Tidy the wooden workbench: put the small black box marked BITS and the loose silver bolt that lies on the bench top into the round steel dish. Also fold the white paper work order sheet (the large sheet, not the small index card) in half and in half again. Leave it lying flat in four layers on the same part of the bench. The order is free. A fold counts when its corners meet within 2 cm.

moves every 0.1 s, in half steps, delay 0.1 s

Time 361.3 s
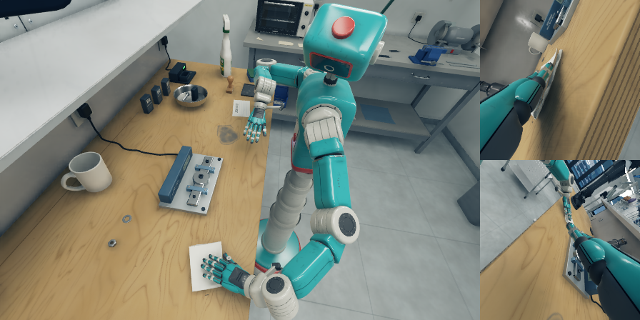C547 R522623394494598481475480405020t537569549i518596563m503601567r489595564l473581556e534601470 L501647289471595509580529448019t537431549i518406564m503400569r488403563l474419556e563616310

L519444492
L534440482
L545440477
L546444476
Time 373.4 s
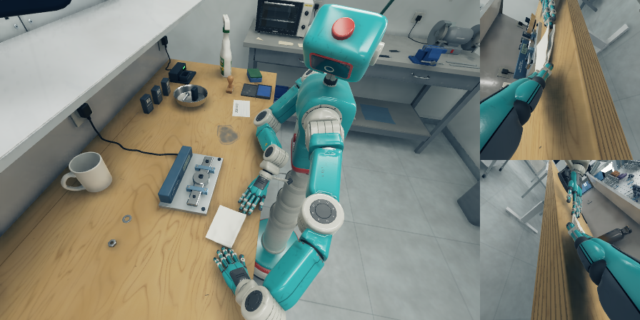C547 R521649341483596476448470420020t537569549i518596563m503601567r489595564l473581556e535627418 L505645288479598504533511406020t536431549i517406564m503398566r488403563l474419556e548601307

R498502494
R501508497
R503510501
hold
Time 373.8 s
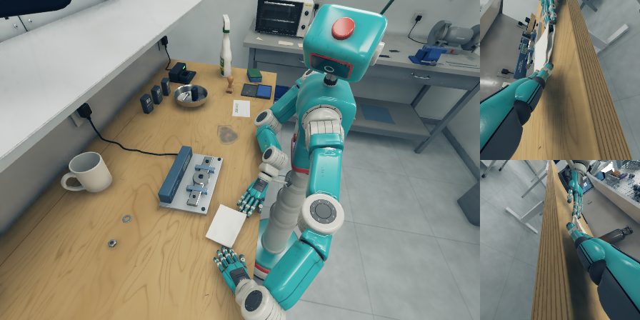C547 R520650340483595475448470420021t537569549i518596563m503602565r489595564l473581556e535627417 L505646288479598504533512406020t536431549i517406564m503398566r488403563l474419556e548601307

Rm500498503
Li501499500
Ri500499501m500497504
Rm500497505
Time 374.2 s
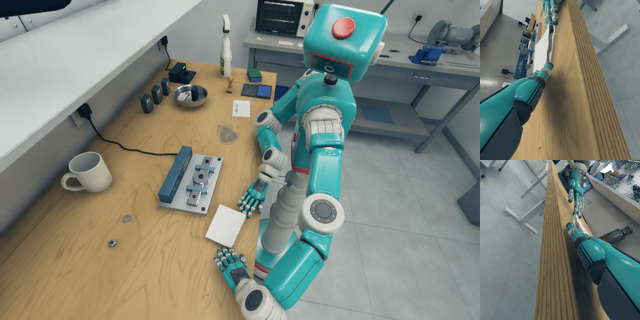C547 R520650340483595475448470420021t537569549i518596562m503603565r489596563l473581556e535627417 L505645288479598504533512406020t536431549i517405564m503398566r488403563l474419556e548601307

Rm500496505r500499502 Li501500500
L506494505
Ri500498501m500495506 L505476504i502500499
Ri500498502 L501458509498502501500
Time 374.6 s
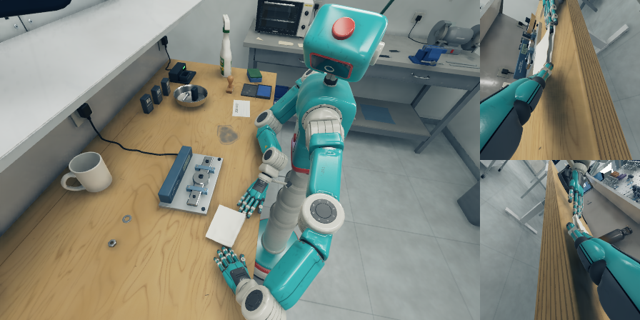C547 R520650340483595475448470420021t537569549i518596563m503603565r489596564l473581556e535627417 L505645288479598504534512407020t536431549i517405564m503398566r488403563l474419556e548600307

Rr500497503 L493462532498516501500
Ri500499501m500495506 L487480555500528500500i499500500
Ri500499501 L480494567500534500500i499500500
Ri500498502r499499501 L481504564500532500500i499500500
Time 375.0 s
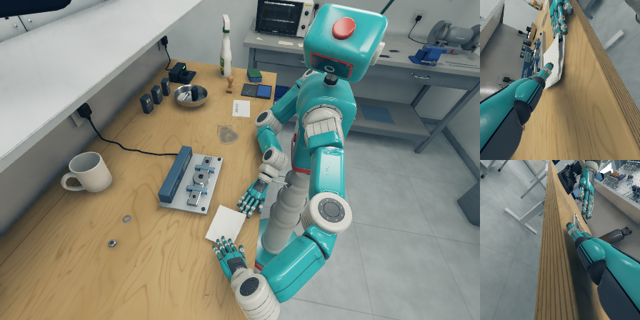C547 R520650340483595475448469420020t537569549i518595563m503603566r488596564l473581556e535627417 L502639295479598507521511403019t536431549i518407566m503398566r488403563l474419556e549599306

Ri500499501m500494506 L490520543500520500500
L502534521i499500500
L507534507
Rm500493507 L506524505
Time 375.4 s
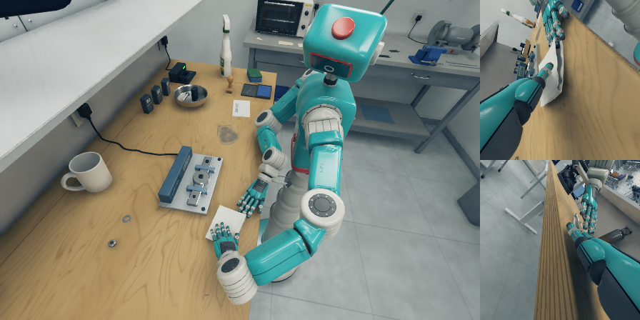C547 R520650340483595475448469420020t537569549i518595563m503603565r488596564l473581556e535627417 L499645302481598509509511401019t536431549i517408567m503398566r488403563l474419556e547599307

L506512505
Rm501492508r501499501 Li502500499
L504502499i504500499
Ri501500501 L502502496i505500499
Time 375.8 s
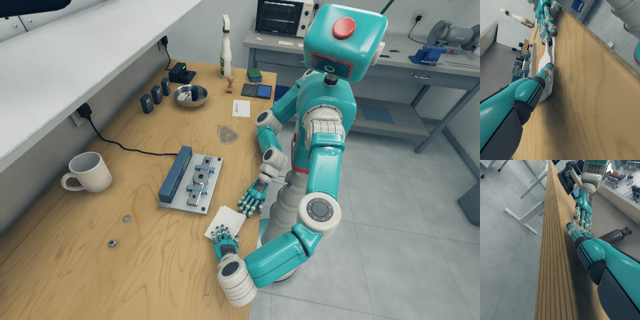C547 R520650340483595475448469420020t537569549i517595563m503602566r488596564l473581556e535627417 L499647302480598510509512401021t536431549i514405563m503397566r488403563l474419556e546602307

L501500494
Ri500499502m500492509 L501500494i504501500
Rm500491509r500498502 Li503502500m499501501
Ri500498502 Lm499502501
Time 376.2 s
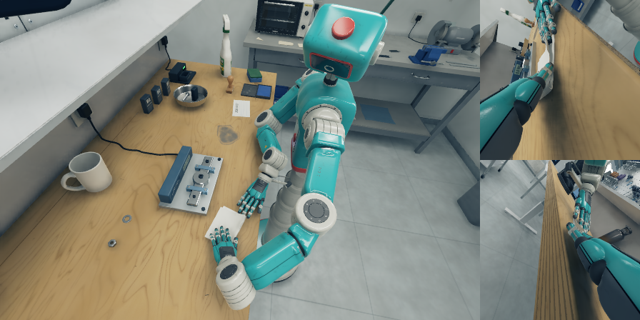C547 R520650340483595475448469420020t537569549i518595564m503603566r489596564l473581556e535627417 L498647301480598510509512401022t537431549i519404562m504397565r488403563l474419556e544604308

Ri500497503m500491509 Lm499502501
R502504503m500491509 Li501502501m499502501
Ri500499501m500490509 Li500502502m499502502
L504492502m498502501
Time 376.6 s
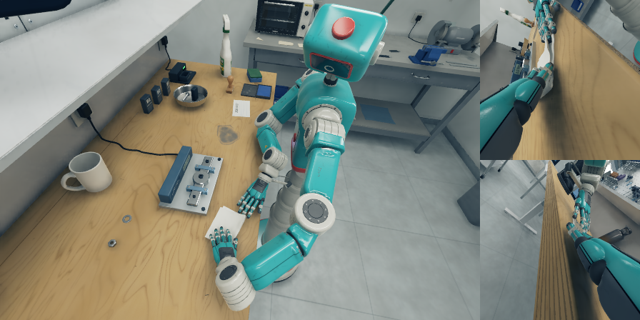C547 R520650340483595474448469420020t537569549i518594564m503602566r488595565l473581556e535627417 L498647300480598510509512401021t537431549i520405561m503397565r488403563l474419556e544604308

L504478502i499502503m498502501
Rm500490510 L506466508496502501500i498501503m498500499
Ri499499501 L504460524492510503500m500499499e510424486
Rm500490510e501498497 L505468543488514501500m501499498e499404496
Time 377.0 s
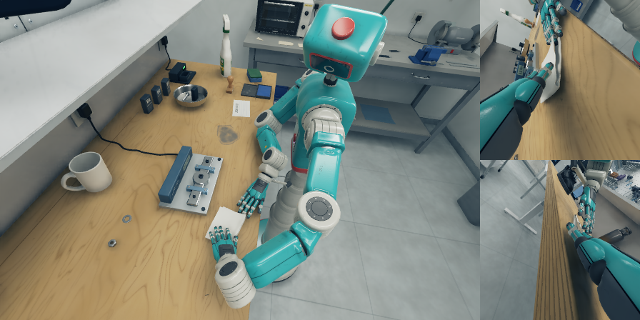C547 R520650340483595474448469420020t537569549i518595564m503602566r488595565l473581556e535627417 L498642301480598508507510401019t537431549i519406564m502400569r488403563l474419556e546600307

Rm500489510r500498502 L509484549486514497500i499499500
Rm500489511 L512504543489512498500m501499498
Ri500499501 L509522523
L506528508m500498498e502534496
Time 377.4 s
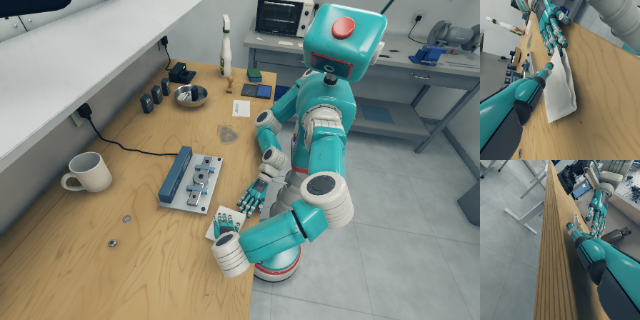C547 R520650340483595474449469420020t537569549i517594564m503602566r488595565l473581556e535627417 L499642309482598502498501400019t537431549i517405564m503400569r488403563l474419556e546585307

L505524504
Rm499490510 L506514501
L503506498m500499498
Rr501499502 L501502494498500501500i501501501m501500500
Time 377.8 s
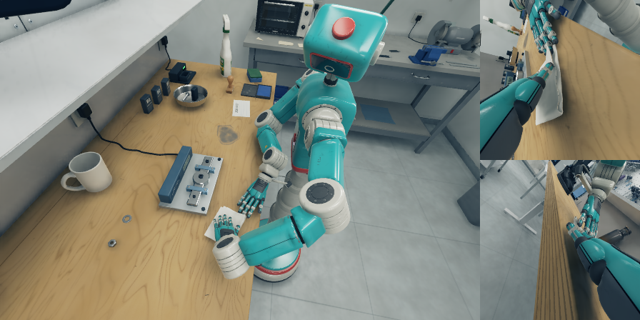C547 R520650340483595474449469420020t537569549i517594564m503602567r488595565l473581556e535627417 L499645309482598502498502400021t537431549i517404562m502397565r488403563l474419556e546589307

L500502493
Rr501499501 L499500491i501502502m501501501
Rm500489510r500500501 L498500489i500503502m501502502
L497500488i500503502m500502502
